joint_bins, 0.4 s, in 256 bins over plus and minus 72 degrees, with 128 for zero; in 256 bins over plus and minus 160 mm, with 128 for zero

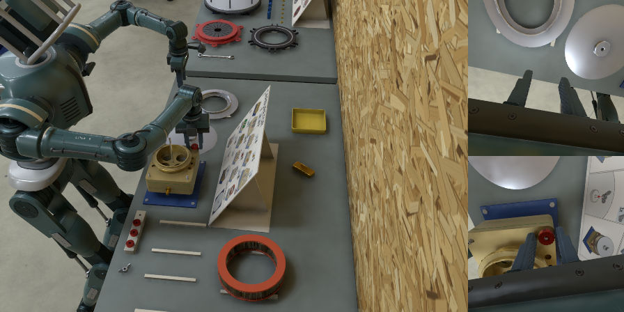R joints 83 3 -89 76 -97 89 155, 469 52 935, 0 0 -100, 99 12 0, 32. L joints 67 79 -64 118 88 -95 38, 373 361 982, 0 0 -100, 0 -100 0, 43. Torso joints 413. Base. Camera 743 -1135 2019, -8 72 -68, 99 10 -1

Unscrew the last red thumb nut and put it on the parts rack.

128 128 128 128 128 128 128 1 128 128 128 128 128 128 128 100 128 128 128 128
